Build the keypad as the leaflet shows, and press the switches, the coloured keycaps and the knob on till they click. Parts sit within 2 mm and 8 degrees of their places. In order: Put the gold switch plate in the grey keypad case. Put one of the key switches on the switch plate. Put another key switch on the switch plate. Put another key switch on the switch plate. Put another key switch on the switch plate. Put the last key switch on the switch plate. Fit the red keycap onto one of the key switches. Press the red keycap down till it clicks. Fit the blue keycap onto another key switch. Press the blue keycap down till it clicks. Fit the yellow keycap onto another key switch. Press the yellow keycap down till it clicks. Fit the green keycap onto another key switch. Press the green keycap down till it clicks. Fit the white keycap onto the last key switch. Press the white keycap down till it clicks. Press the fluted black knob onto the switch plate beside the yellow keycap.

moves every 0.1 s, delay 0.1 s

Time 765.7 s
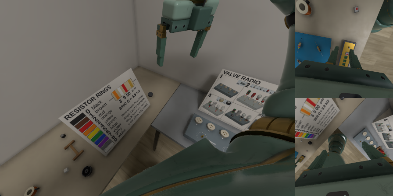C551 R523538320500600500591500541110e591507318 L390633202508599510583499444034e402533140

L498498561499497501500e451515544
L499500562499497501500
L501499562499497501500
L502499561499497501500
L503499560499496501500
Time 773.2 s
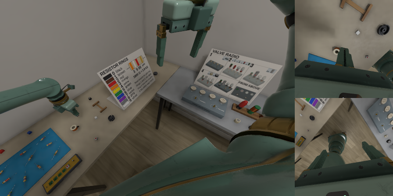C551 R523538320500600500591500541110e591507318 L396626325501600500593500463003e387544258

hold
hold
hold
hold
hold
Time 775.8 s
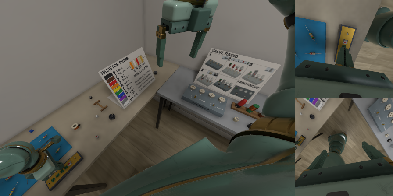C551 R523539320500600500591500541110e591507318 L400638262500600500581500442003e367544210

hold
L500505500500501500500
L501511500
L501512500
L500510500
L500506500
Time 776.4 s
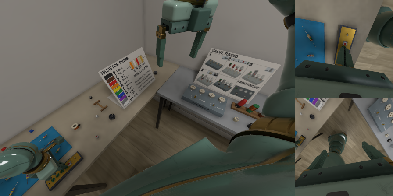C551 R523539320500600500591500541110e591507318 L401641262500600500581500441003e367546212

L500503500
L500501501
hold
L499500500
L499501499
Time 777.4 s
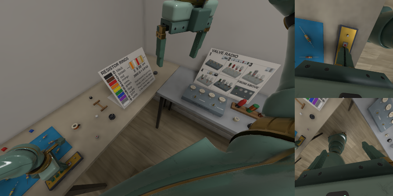C551 R523539320500600500591500541110e591507318 L401644262500600500581500441003e367547212

L500501500
L500503500
L500504500
L500504500
L500505500
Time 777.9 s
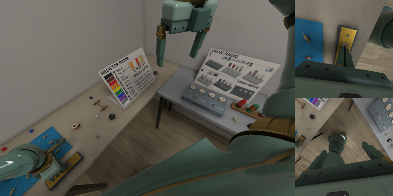C551 R523539320500600500591500541110e591507318 L401645262500600500581500441003e367548213

L500506500
L500505500
L500503500
L500500500
hold
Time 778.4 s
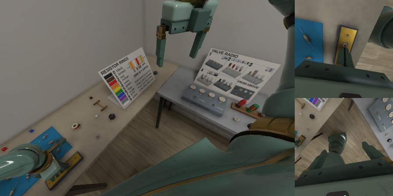C551 R523539320500600500591500541110e591508318 L401644262500600500581500441003e367548213

hold
hold
L500500500500500500515
L500500500500500500511
hold
hold
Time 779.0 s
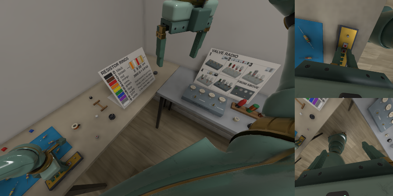C551 R523539320500600500591500541110e591507318 L401645262500600500581500441017e367548213

L501495500
L501487500
L505478507
L513473520
L522476535500500500520e504489538
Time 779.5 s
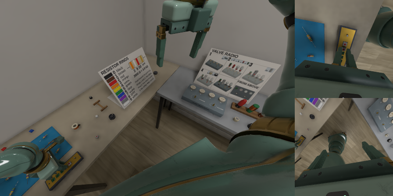C551 R523539320500600500591500541110e591507318 L402639264500600500581500441014e367546213

L529486546
L533495553
L535500555
L533507549
L528516541
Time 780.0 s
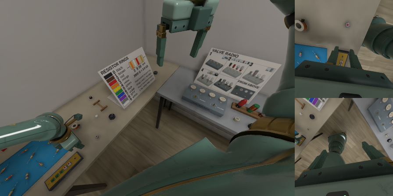C551 R523538320500600500591500541110e591507318 L417632288500600500581500441034e375543240

L520520529
L510518515
L503512505
L500506501
hold
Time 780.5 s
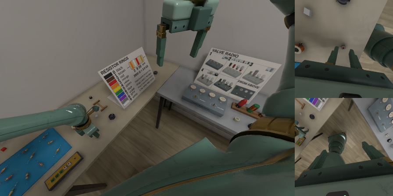C551 R523538320500600500591500541110e591507318 L426641301500600499581499441034e384550254

hold
hold
hold
L500501499500495500500
L499503499500489500500
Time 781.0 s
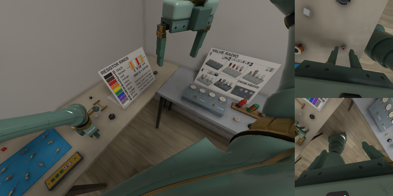C551 R523538320500600500591500541110e591507318 L426641301500600500581500442034e384550254

L499505499500480500500
L498507499500473500500
L498508498500474500500
L499508498500478500500e501501502
L500509499500487500500
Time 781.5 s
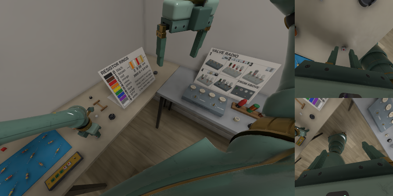C551 R523538320500600500591500541110e591507318 L425645301500600500598500479034e385552254

L500509500500495500500
L500506499
L500502499500500500466
hold
hold
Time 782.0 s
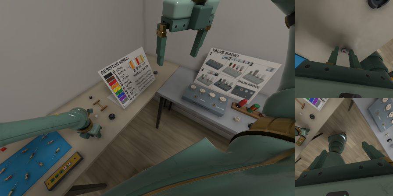C551 R523538320500600500591500541110e591507318 L425648300500600500599500487017e386553254

hold
L500499500
L500494500
L500486499
L501474499
L501465500
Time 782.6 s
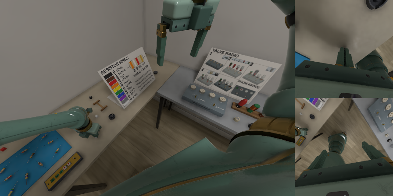C551 R523538320500600500591500541110e591507318 L425645300500600500599500487003e385551254

L500463500500500500500
L500466500
L499475499
L500484499
L500492500
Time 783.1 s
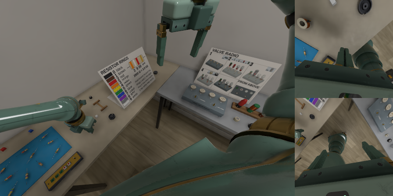C551 R523538320500600500591500541110e591507318 L425628300500600500599500487003e381541252

hold
L500500500
hold
hold
hold
L496500494500502500500
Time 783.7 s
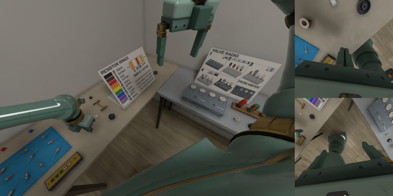C551 R523538320500600500591500541110e591507318 L425626300500600500599500487003e381539252

L491502486500505500500
L483504474500509500500
L476506463500512500500
L471508455500515500500
L469508450500517500500
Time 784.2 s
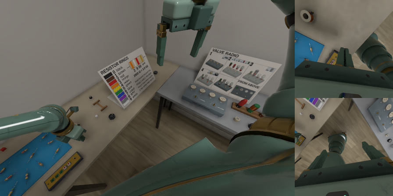C551 R523538320500600499591500541110e591507318 L417628288501600500596500472003e375540241

L468508449499517500500
L469508451499516500500e488500445
L474510458499514500500
L480512467500511500500
L487512479500507501500
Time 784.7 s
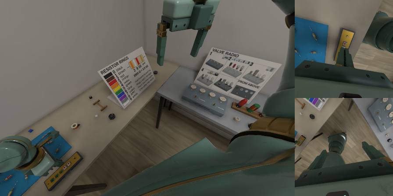C551 R523537319500600500591500541110e591507318 L401633263501600500584499445003e367541212

L493510488500504501500
L497506495
hold
hold
L500499500
hold
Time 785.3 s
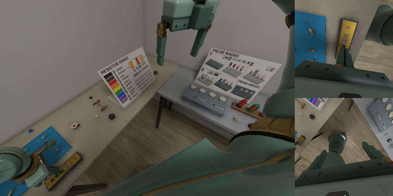C551 R523537319500600500591500541110e591507318 L398636258500600500581500441003e367543205

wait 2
L500505500
L501511500
L501512500
L500510500
L500507500
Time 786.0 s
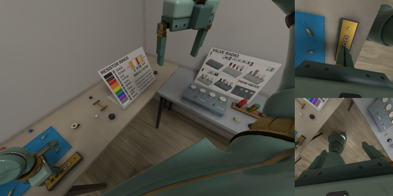C551 R523537319500600500591500541110e591507318 L398640258500600500581500441003e367544207

L499504501e501506499
hold
L500501500
hold
L500501499
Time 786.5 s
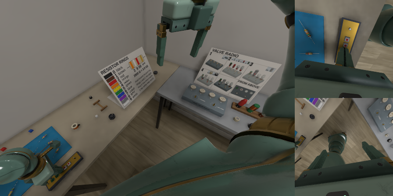C551 R523538320500600500591500541110e591507318 L398642259500600500581500441003e367547207

hold
L501501498
L502501499
L502502499
hold
L500502500
L500502500
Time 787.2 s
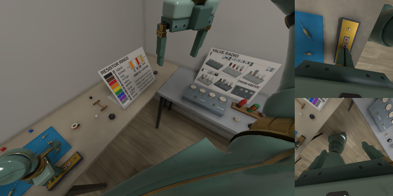C551 R523538320500600500591500541110e591507318 L398643258500600500581500441003e367547207

L500503500
L500505500
L500505500
hold
L500505500500499499500
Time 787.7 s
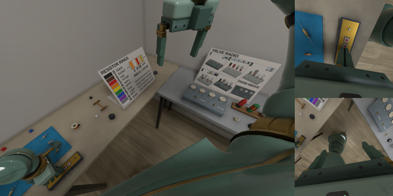C551 R523538320500600500591500541110e591507318 L398644259500600500581500441003e367547208

L500503500
L500500500
L500499500
hold
hold
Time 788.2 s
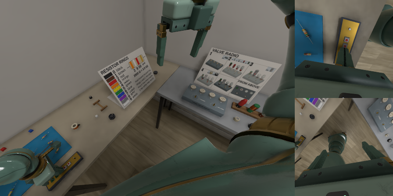C551 R523538320500600500591500541110e591507318 L398644258501600500581499441003e367547207

L500499500500500500514
L500499500500500500511
hold
hold
L500496500
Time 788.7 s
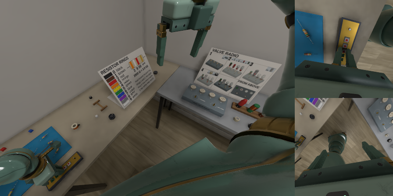C551 R523538320500600500591500541110e591507318 L398644259501600500581499441014e367547207

L500489500
L495482497
L485476492
L471477487500500500520
L456483484
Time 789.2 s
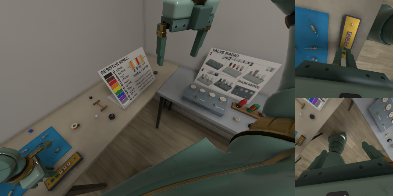C551 R523538320500600500591500541110e591507318 L394635256501600500581499441017e367544201

L447491484
L444497485
L443499486
L442499486
L442499486
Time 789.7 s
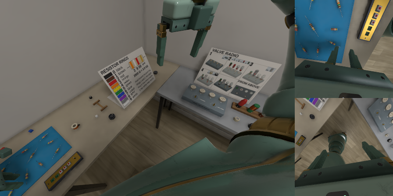C551 R523538320500600500591500541110e591507318 L365632249501600500581499441034e369541186

L443500485
L444500483
L445500480
L449502474
L455504467e499499504
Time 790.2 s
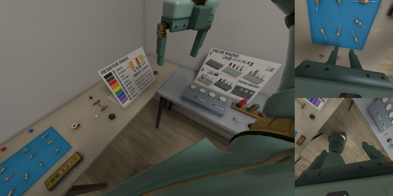C551 R523538320500600500591500541110e591507318 L334632239502600500581499442034e369542186

L466509464
L479516466
L490520474
L496516487
L499510495
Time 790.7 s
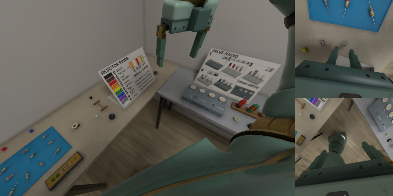C551 R523538320500600500591500541110e591507318 L321639224501600500581499442034e369544188

hold
L500501499
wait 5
L501500500
hold
L501499500
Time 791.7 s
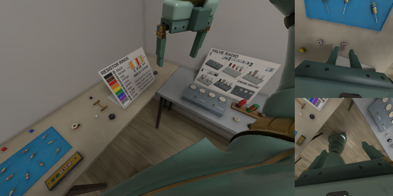C551 R523538320500600500591500541110e591507318 L321641223501600500581499442034e369544188

hold
hold
L501503501500495500500
L502506503500490500500
L502509504500486500500
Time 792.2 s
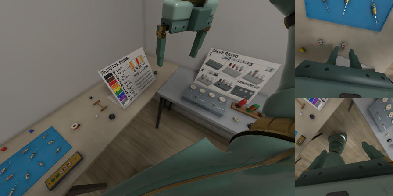C551 R523538320500600500591500541110e591507318 L321642223501600500583499444034e369545189

L502511504500484500500
L502512503500489500500
L501511502500495500500
L500507501
hold
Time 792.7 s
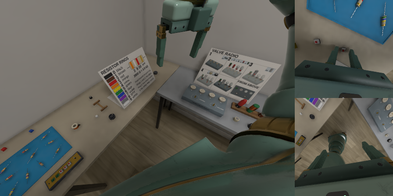C551 R523538320500600500591500541110e591507318 L322648225501600500593499462034e368547193

hold
L501499499500500501466
hold
L500499500500500500500
hold
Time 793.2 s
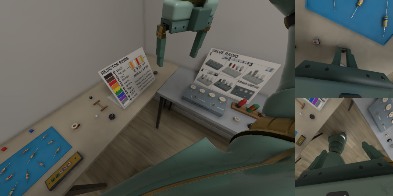C551 R523538320500600500591500541110e591507318 L322648225500600500593500462004e368547193

hold
L500495500
L499489501
L498482505
L497479508
